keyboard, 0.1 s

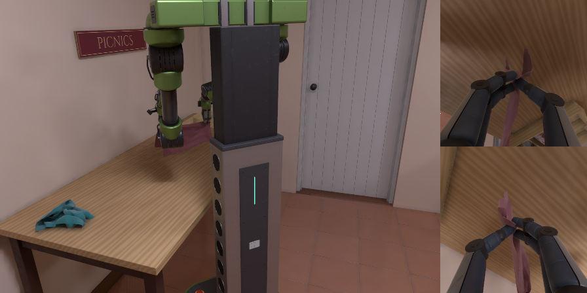R -103 526 1885, -6 99 13, 34 14 -93, 0, tips 0 -7 144, 12 5 147, -12 6 145. L -337 529 1779, -6 99 13, -46 -14 87, 0, tips 0 10 144, 12 -3 146, -12 -2 146. Base. Camera 726, -1 34 94, 100 3 0

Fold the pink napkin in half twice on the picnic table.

R> d4 f9 s8 i1 L> d4 f9 s8 i1
